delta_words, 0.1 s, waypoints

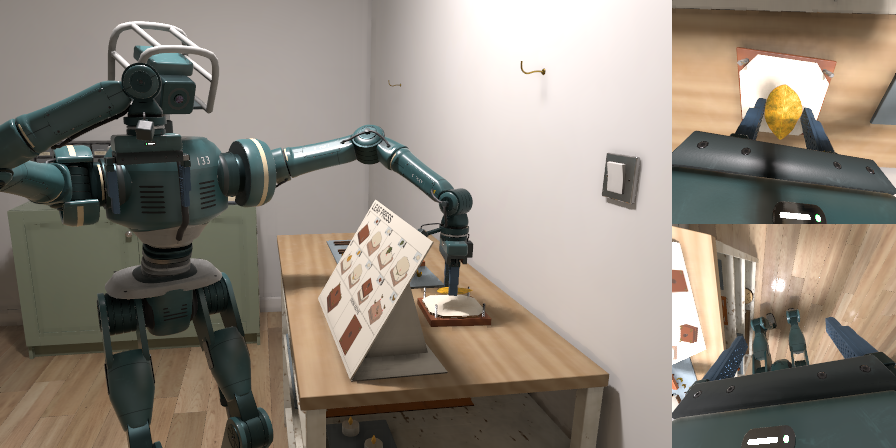R -329 182 929, 0 100 0, -85 0 -53, 110. L 281 444 1219, 0 100 0, 3 0 100, 50. Base. Camera 516, 0 23 97, 100 0 0

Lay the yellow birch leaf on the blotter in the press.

R right 0 L left 2 down 28 near 2 tipaway 0 close 1 B500500500
